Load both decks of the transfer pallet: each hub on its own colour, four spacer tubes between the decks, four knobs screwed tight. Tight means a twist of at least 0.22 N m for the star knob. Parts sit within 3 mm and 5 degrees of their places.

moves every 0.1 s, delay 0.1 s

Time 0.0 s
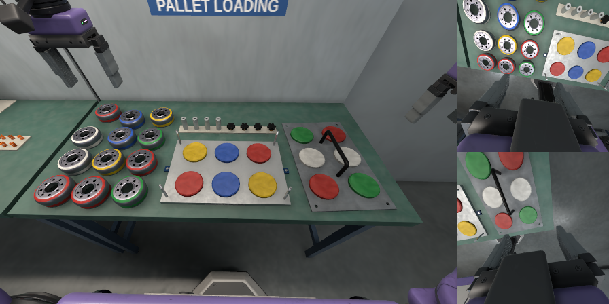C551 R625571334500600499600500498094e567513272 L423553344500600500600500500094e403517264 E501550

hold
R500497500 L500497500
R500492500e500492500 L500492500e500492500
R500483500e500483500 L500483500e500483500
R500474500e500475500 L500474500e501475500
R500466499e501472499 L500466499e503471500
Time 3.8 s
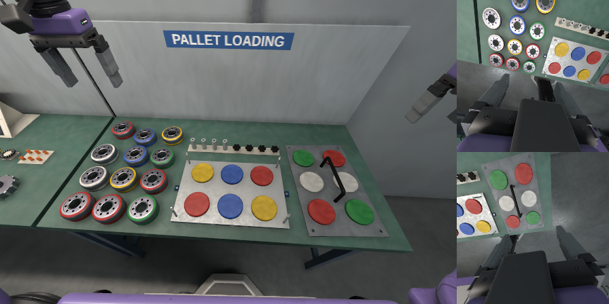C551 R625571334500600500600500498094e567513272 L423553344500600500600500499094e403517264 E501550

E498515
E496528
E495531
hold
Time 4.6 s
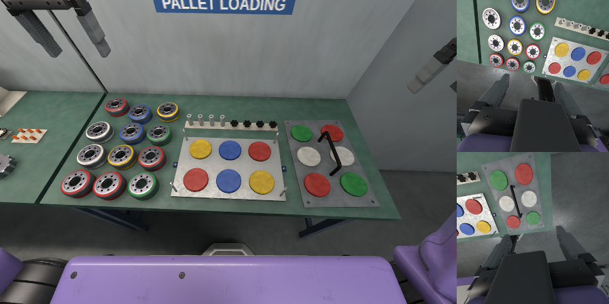C558 R623569338500600499600500500094e566510275 L421551344500600500600500501094e402515264 E500557

hold
hold
L496508501500503500500
L491517501500506500500
L484532502500511500500
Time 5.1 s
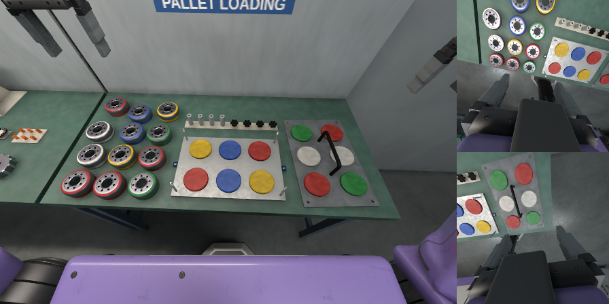C558 R622569339500600500600500500094e566510275 L421551344500600500600500501094e402515264 E500557

L478543503500515500460
L474554505500518500460e467529503
L472560507500519500463e466534504
L472563508500520500500
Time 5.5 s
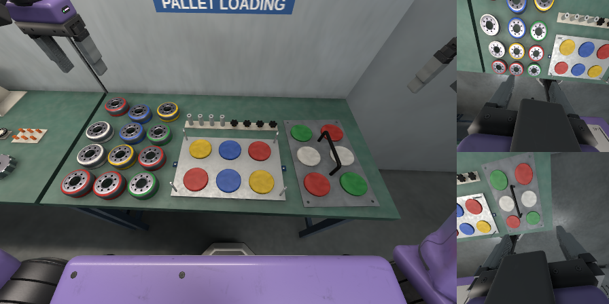C558 R622569339500600500600500500094e566510275 L415563345500600500599500486058e394521264 E500557

L471564508500520500500
L472563507500520500500
L471563506501520500500
L471562505501520500500e478536502
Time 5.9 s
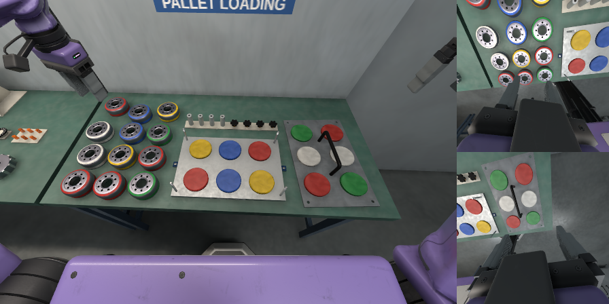C558 R623569338500600500600500500094e566510275 L406584348500600500593500464052e385532266 E500557

L471562505501520500500e480536501
L472563504500519500500e484534503
L472563504500518500500e488531504
L474564503500516500500e490529504
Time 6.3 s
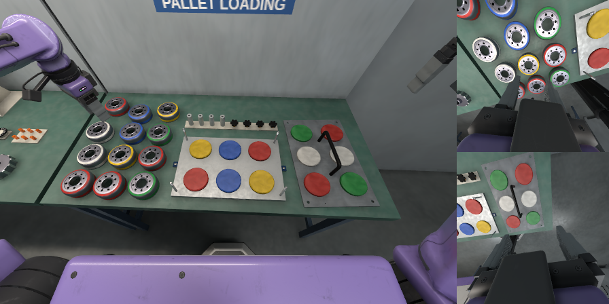C558 R623569339500600500600500500094e566510275 L397604350501600500583500444052e378543267 E500557

L475563503501515500500e492527504
L478564503501514500500e495525507
L480563503501512501500e498523509
L486557502501509501500
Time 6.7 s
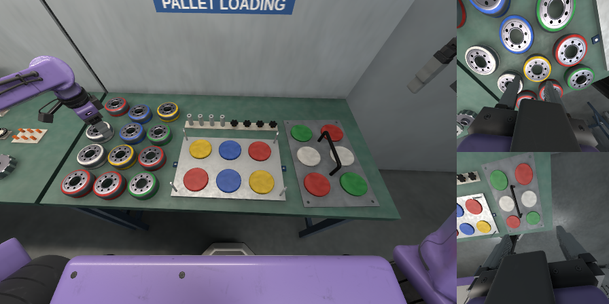C558 R623569339500600500600500500094e566510275 L389625351501600500572499430052e376552269 E500557

L491549501501506500500
L496536500
L498526500
L499515500
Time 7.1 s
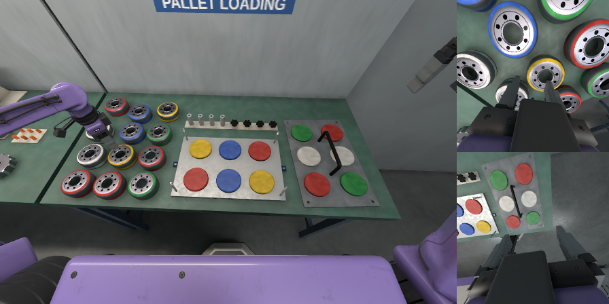C558 R623569338500600500600500500094e566510275 L385642351501600500565499424052e376558272 E500557

hold
hold
hold
hold
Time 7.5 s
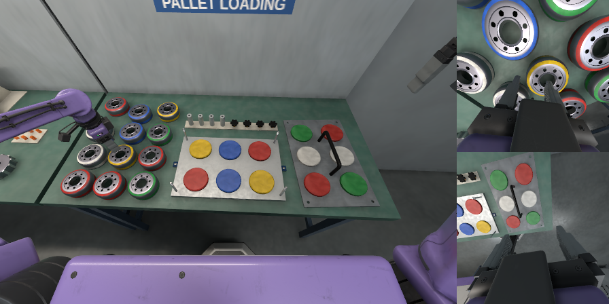C558 R623569339500600500600500500094e566510275 L385646351501600500565500424052e376559273 E500557

L501506500
L502512500
L502519501
L502523501
L502524501
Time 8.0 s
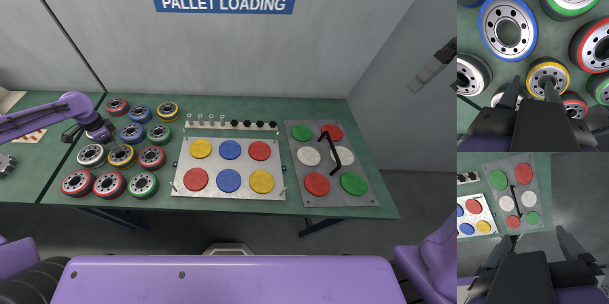C558 R623569339500600500600500500094e566510275 L385649351501600500565500424052e377560274 E500557

L501523500
L501518499
L500513499
L500509499
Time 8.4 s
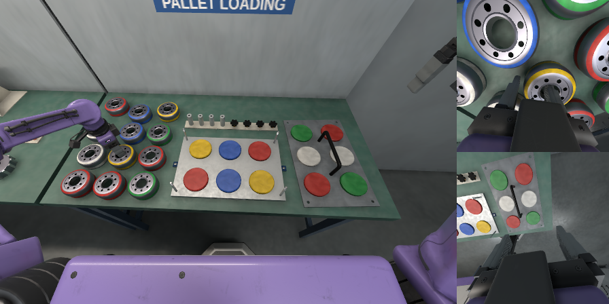C558 R623569338500600500600500500094e566510275 L386656352501600500565500424052e378562277 E500557

hold
hold
L500500500500500501476
hold
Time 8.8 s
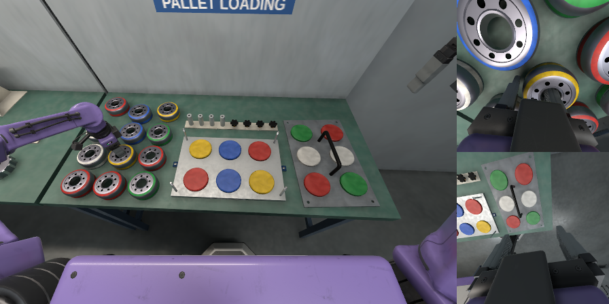C558 R623569339500600500600500500094e566510275 L385659351501600500565500424052e378562277 E500557

hold
hold
L500498500
L500490501e498499497
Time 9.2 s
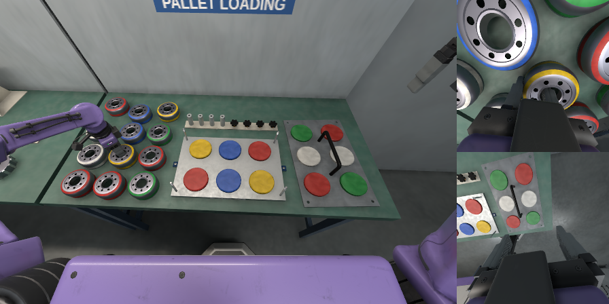C558 R623569339500600500600500500094e566510275 L385659351500600501565501424039e379562277 E500557

L500480501e496498494
L500468502e495493490
L501462501e496488490
L502464500e497489492
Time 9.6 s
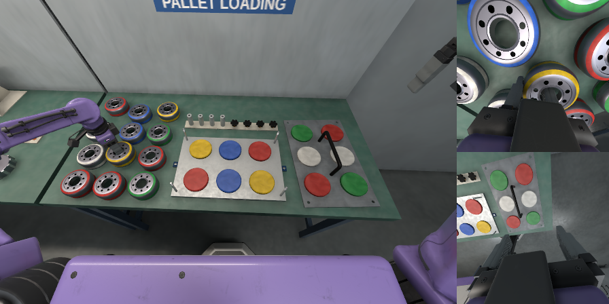C558 R623569338500600499600500500094e566510275 L385653352500600501565501424039e378562275 E500557

L502472498e497492493
L501483499e498497496
Le499499498
hold
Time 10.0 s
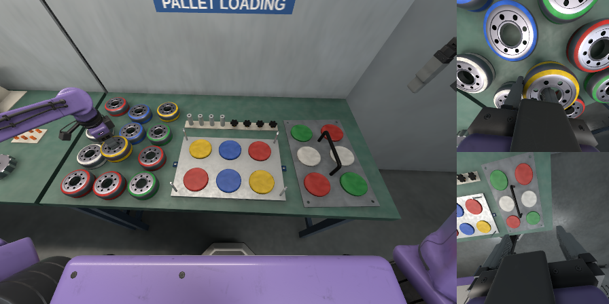C558 R623569338500600499600500500094e566510275 L386645352500600501565501424039e376559273 E500557

hold
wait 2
L501497499499500499500
L504494498
L511489497
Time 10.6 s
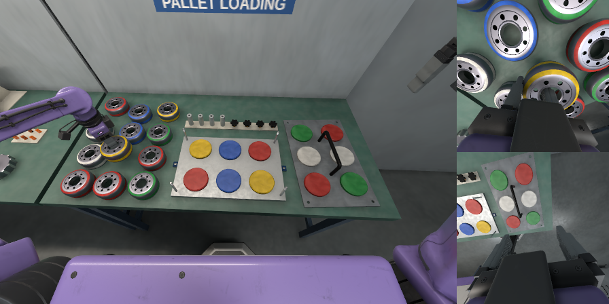C558 R623569338500600499600500500094e566510275 L386645352500600500565500424039e376559273 E500557

L525485494
L542484490
L558487486
L569490484
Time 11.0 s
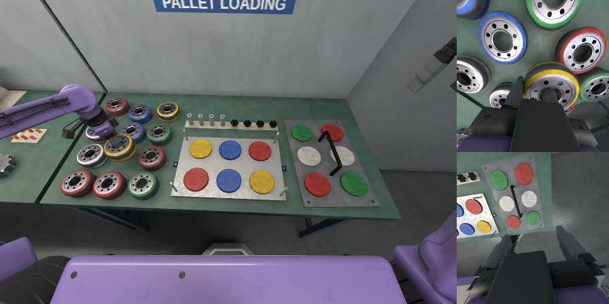C558 R623569338500600499600500500094e567510275 L394641350500600500565500424039e377557272 E500557

L574494484
L576497485e516487518
L576498486e521487523
L576498486
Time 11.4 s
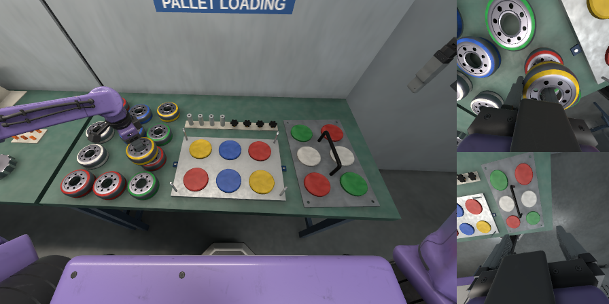C558 R623569338500600499600500500094e566510275 L417640345500600500566500424039e380551275 E500557

L575497485
L574496484
L572496483e534487526
L570497483e536489525
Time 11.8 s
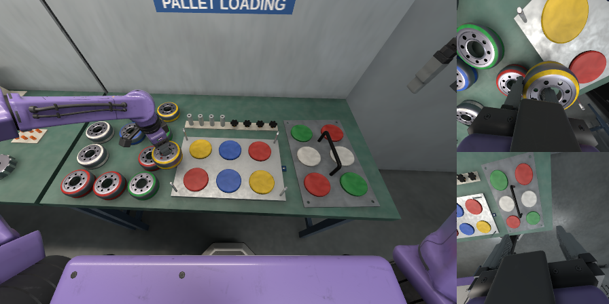C558 R623569338500600499600500500094e566510275 L441639341499600500566500424039e389546284 E500557

L570498483e539491525
L572498483e544491525
L574498483e549492525
L575496484e553493523
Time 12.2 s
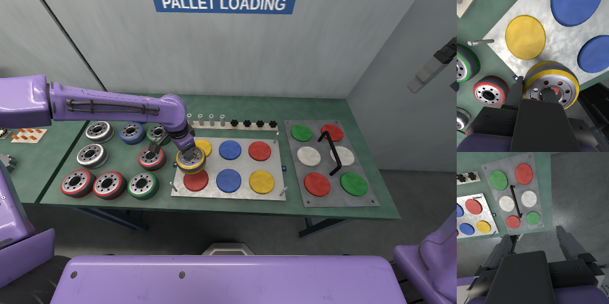C558 R623569338500600499600500500094e566510275 L464639336499600500566500424039e402543292 E500557

L575495484e555495520
L575496483e557498517
L575498484e559501514
L576499485e560505512
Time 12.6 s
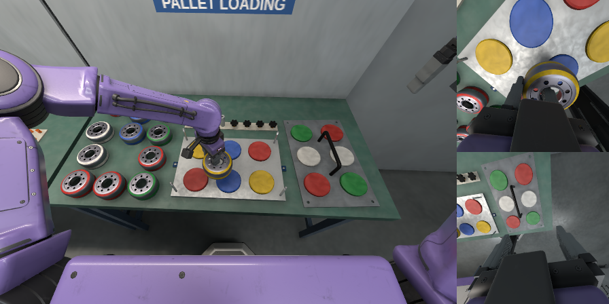C558 R622569338500600499600500500094e566510275 L487639331499600500566500424039e420541299 E500557

L575501485e561509509
L574503485e560512506
L568507485e557515503
L560511487e551517501
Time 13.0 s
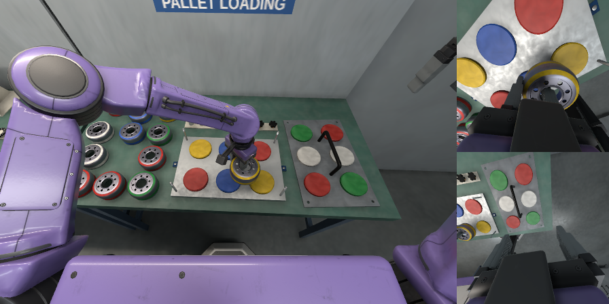C558 R622569338500600499600500500094e566510275 L511640326499600500565500424039e440542303 E500557

L546514490e539517500
L529516493e526516501
L515513496
hold
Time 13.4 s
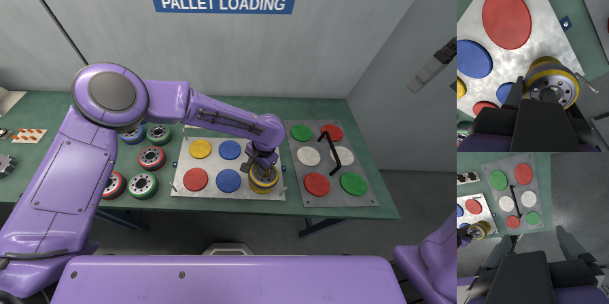C558 R622569338500600500600500500094e566510275 L525645323499600500565500424039e454548303 E500557

L502502499
hold
hold
L500503500
L499509500
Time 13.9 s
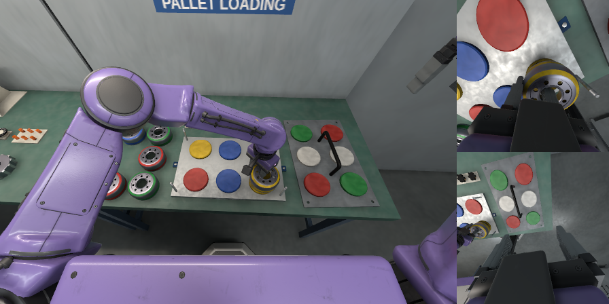C558 R622569338500600499600500500094e566510275 L526647323500600500565500424039e456550303 E500557

L499514500
L499515500
L499516500
L499515500
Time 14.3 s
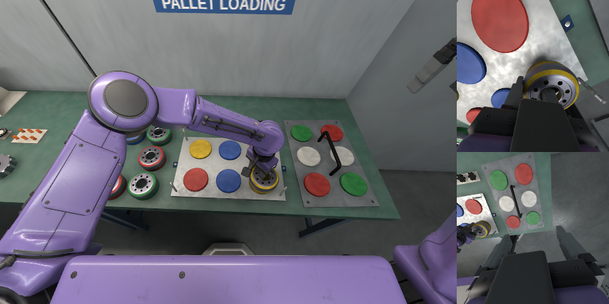C558 R622569338500600499600500500094e566510275 L526651323500600500565500424039e457552303 E500557

L499512500
L499509499
hold
hold
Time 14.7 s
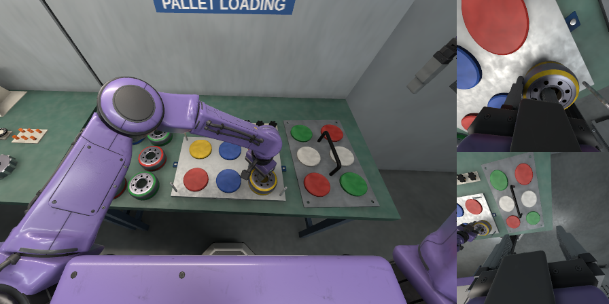C558 R623569339500600500600500500094e566510275 L526655323500600500565500424039e458554304 E500557

hold
hold
L499505499500500500514
L499505499500500500513
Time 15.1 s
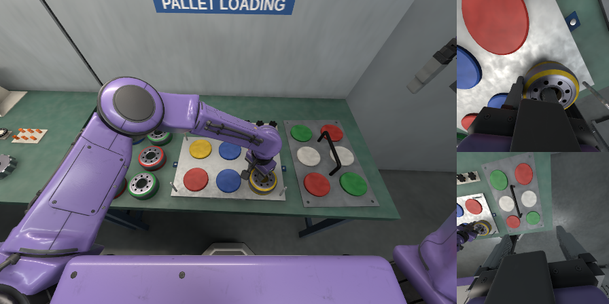C558 R622569339500600500600500500094e566510275 L526655323500600500565500424041e458554304 E500557

hold
hold
L501499497
L501489497e495496500
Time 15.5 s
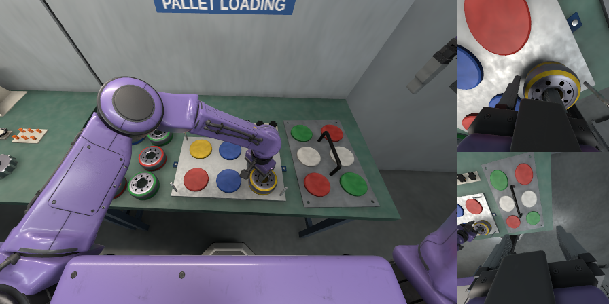C558 R623569339500600500600500500094e566510275 L525655324500600500565500424051e458554304 E500557

L499474497
L494457500
L484450498
L469452497
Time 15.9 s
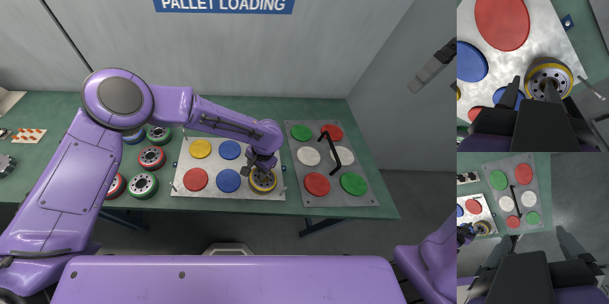C558 R622569338500600499600500500094e566510275 L524646323500600500565500424052e455550303 E500557

L454461494e452468493
L442472493499500500500e443473492
L435481492e438479490
L430488491e436482486
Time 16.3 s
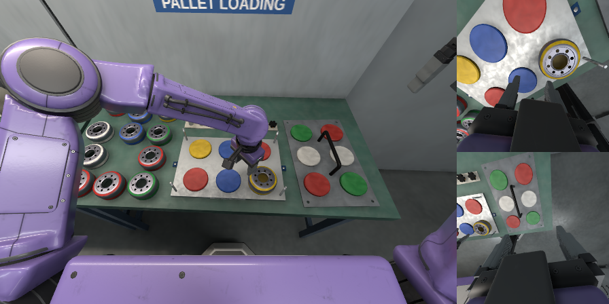C558 R622569339500600499600500500094e566510275 L510634321501600501565500424052e442539301 E500557

L428493490e436487483
L428497488e436491480
L428500489e437495477
L427502491e437500473
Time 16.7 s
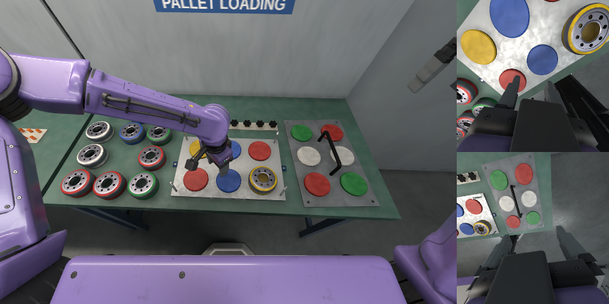C558 R622569339500600499600500500094e566510275 L488632318501600500565500424052e421534296 E500557

L426503492e436505468
L424503492e435510462
L423502491e435514455
L423500489e436519447
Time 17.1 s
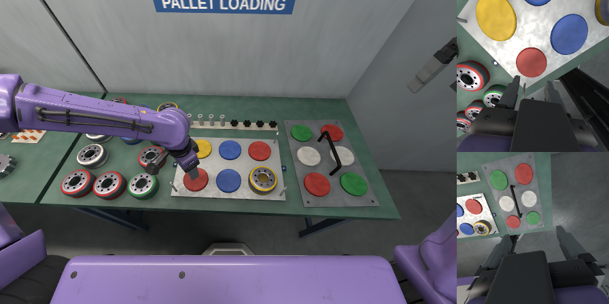C558 R623569338500600499600500500094e566510275 L464632316501600500565499424052e400535286 E500557

L424500487e439526441
L425500487e443535436
L426501487e448545432
L427502488e454565429
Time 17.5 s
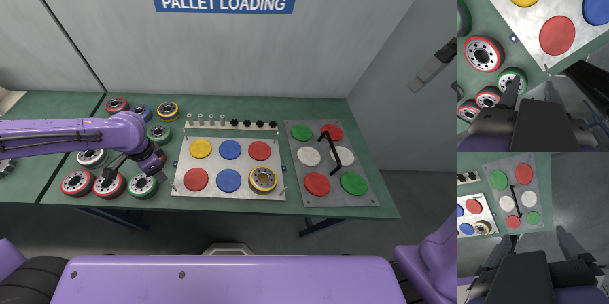C558 R623569339500600499600500500094e566510275 L439632313501600501566500425052e379543268 E500557

L433504489e463593431
L442507491e479611439
L448509493e496602451
L446513494e508582457
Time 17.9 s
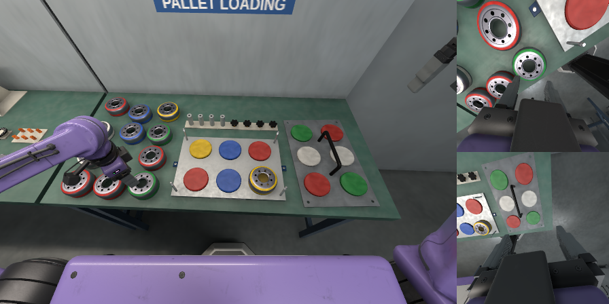C558 R623569339500600499600500500094e567510275 L419633310502600501565499424052e366570245 E500557

L441517493
L443523492
L451529491
L466530494e513529478
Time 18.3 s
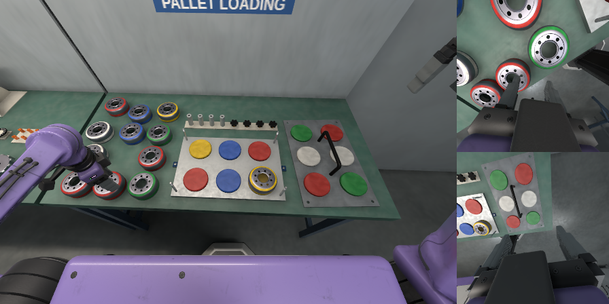C558 R622569338500600499600500500094e566510275 L401638308502600500565499424052e369594231 E500557

L480527497e510521489
L491519500
hold
hold
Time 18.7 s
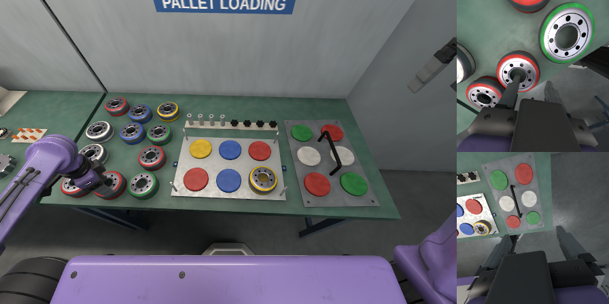C558 R623569338500600500600500500094e566510275 L394646307501600500565499424052e373602226 E500557

hold
hold
L499506499
L499513500
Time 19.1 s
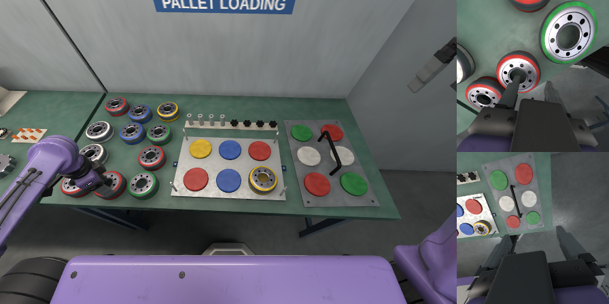C558 R623569339500600500600500500094e566510275 L394646307500600500565500424052e373602226 E500557

L499519500
L499521501e507512498
L500521501
L500520500
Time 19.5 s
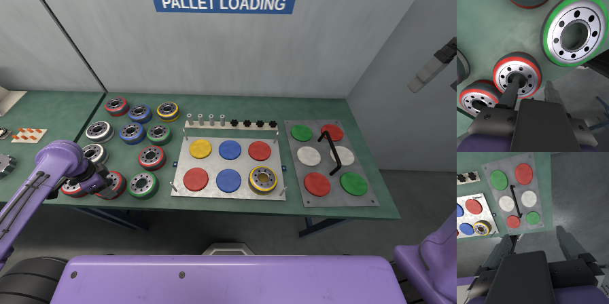C558 R623569339500600500600500500094e566510275 L394652307500600500565499424052e374605225 E500557

L500517500
L500513499
hold
hold
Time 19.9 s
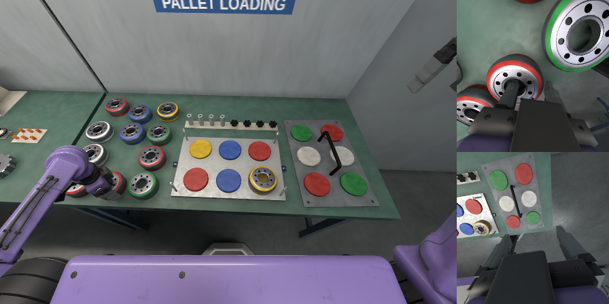C558 R623569338500600500600500500094e566510275 L394658307500600500565499424052e376608225 E500557

L500501500
L501501500500500500476
hold
L500500500
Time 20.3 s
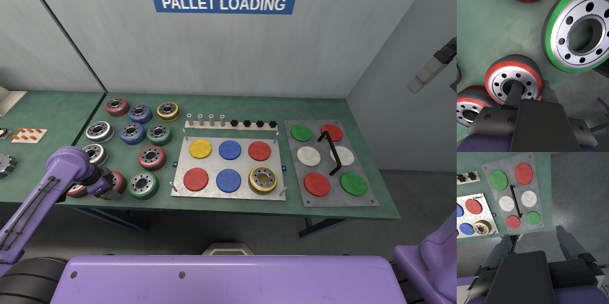C558 R623569339500600500600500500094e566510275 L394658307500600500565499424039e376608224 E500557

hold
L500499500
L500490500e499499500
L501480500e496493501
L500469500e493488503
L500464500
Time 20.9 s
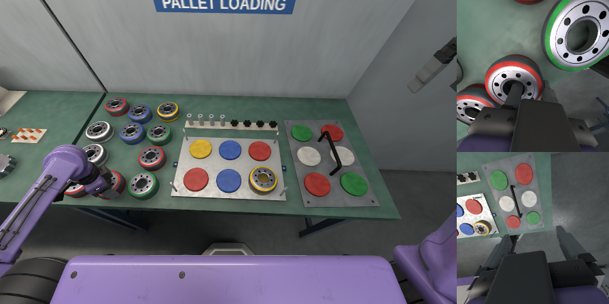C558 R623569338500600499600500500094e566510275 L394655307501600499565499424039e376608224 E500557

L500465500
L500471500
L500481500
hold
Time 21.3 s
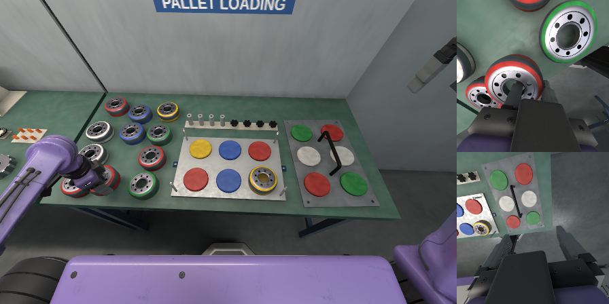C558 R623569338500600499600500500094e566510275 L394645307501600499565499424039e373602226 E500557

hold
hold
L500498500501500501500
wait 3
L507492500
